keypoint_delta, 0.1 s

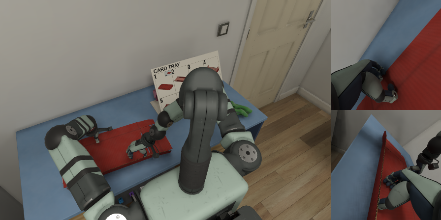R -128 894 578, 0 100 0, -100 0 5, 48, tips 12 9 105, 17 70 105, 3 70 105, -10 70 102. L -352 909 700, 4 100 -8, 41 -9 -91, 19, tips 14 -17 91, 14 -61 91, 5 -37 63, -8 -33 55. Base. Camera 911, 0 71 71, 100 0 0

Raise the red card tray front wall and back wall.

R485498515504499505495499495t500500500i500500500m500499500r500500500 L500501500503500494499501502t500500501i499500500m500500500r500500500 B500500500
